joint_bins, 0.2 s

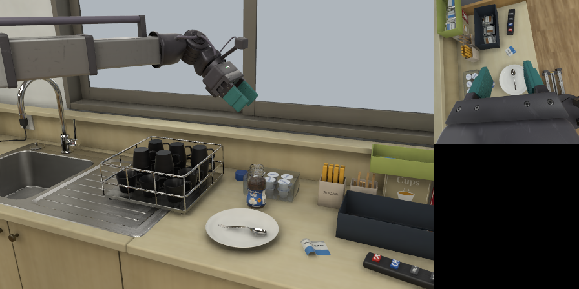R joints 33 130 130 -43 -66 -113, 604 -495 371, 0 -74 -67, -100 0 0, 60. Torso joints 834. Camera -232 -790 565, 86 38 -33, 40 -92 -2

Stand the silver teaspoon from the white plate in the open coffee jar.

128 128 128 127 128 128 163 124
